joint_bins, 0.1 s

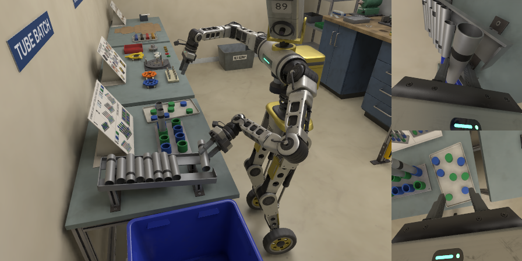R joints 96 77 -90 110 81 -73 31, 473 -362 1067, 42 3 -91, 7 -100 0, 56. L joints 35 54 -74 126 -15 -90 -1, 448 263 933, 82 36 -45, -46 -7 -89, 35. Torso joints 466. Base. Camera 576 1165 1665, -9 -83 -55, -99 13 -4

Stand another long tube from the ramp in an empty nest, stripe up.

128 128 128 128 128 128 128 130 131 118 140 126 140 131 138 1 128 128 128 128
